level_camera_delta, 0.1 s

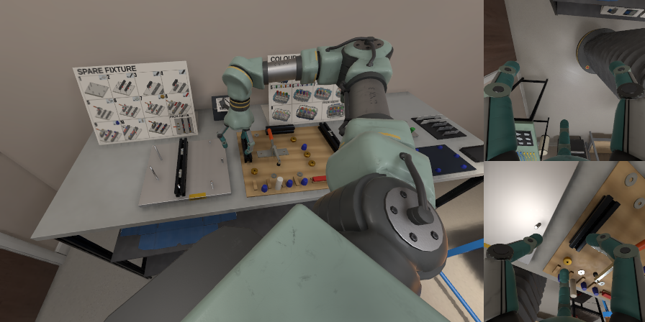R -11 452 477, -3 100 -2, 99 3 15, 77, tips 0 -47 147, 40 23 146, -40 23 146. L -436 229 -96, 0 100 0, 73 0 68, 142, tips 0 82 147, 71 -41 147, -71 -41 147. Base. Head -43 49. Camera 553, 0 75 66, 100 0 0

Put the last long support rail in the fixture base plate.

R566497514500500499501t500500500i501501500m499500500 L500500500500500500500 B500500500
